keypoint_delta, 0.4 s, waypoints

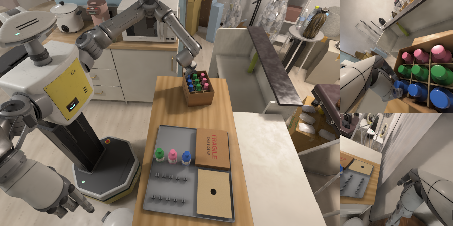R -238 470 116, 0 100 0, 88 0 -48, 71, tips 9 -10 133, 17 108 136, 6 47 81, -11 43 72. L 119 788 947, -17 98 12, -60 0 -80, 13, tips 15 -29 134, 17 -68 136, 7 -49 67, -11 -46 60. Base. Camera 900, 0 78 62, 100 0 0

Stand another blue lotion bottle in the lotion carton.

R500500500496500503503500498t500500500i500505499m500500501r500500500 L500500500494500493505500507t499506499i499493499m500500500r500501500 B500500500
